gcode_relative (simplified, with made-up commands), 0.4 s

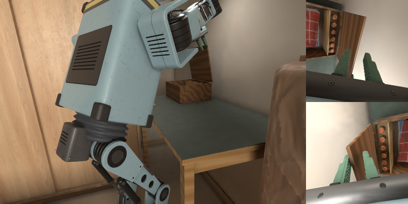R 668 -74 1144, 40 -27 -87, -72 50 -49, 26. L 710 130 1251, 48 -33 -81, 66 -46 59, 29. Base. Camera -419 -574 1073, 71 66 -24, 67 -74 -6

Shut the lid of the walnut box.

T1 G91 G1 X-29.0 Y19.0 Z-9.5 A-1.2 B-1.3 C0.1 S25.6
